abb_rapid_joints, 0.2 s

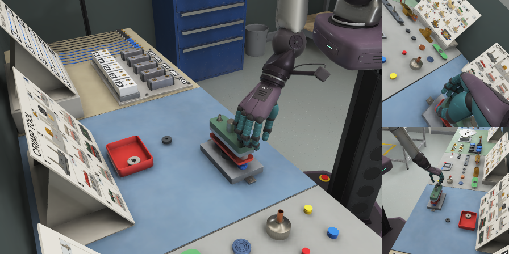R joints -22 45 23 117 30 -20 -42, 397 334 900, 0 0 -100, 71 70 0, 30, tips 16 24 125, 21 69 126, 4 70 125, -12 72 122, -28 72 109. Torso joints 760. Camera 581 995 1401, -2 -83 -56, -100 5 -4
MoveAbsJ [-22.2,44.9,23.2,117.2,29.8,-19.8,-42.5], vmax, fine, tool0;
g_MoveTo 30.2;
Set_thumb [15.7,24.4,124.8];
Set_index [21.3,69.2,125.8];
Set_middle [4.1,70.0,125.4];
Set_ring [-12.3,71.9,121.8];
Set_little [-27.6,72.1,109.3];
Set_torso [760.3];

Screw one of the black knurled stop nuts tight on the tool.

MoveAbsJ [-16.6,45.6,23.9,115.7,25.4,-17.0,-42.9], vmax, fine, tool0;
g_MoveTo 31.2;
Set_thumb [15.3,24.1,124.2];
Set_index [21.3,70.2,125.8];
Set_middle [4.1,69.7,125.4];
Set_ring [-12.7,70.3,121.5];
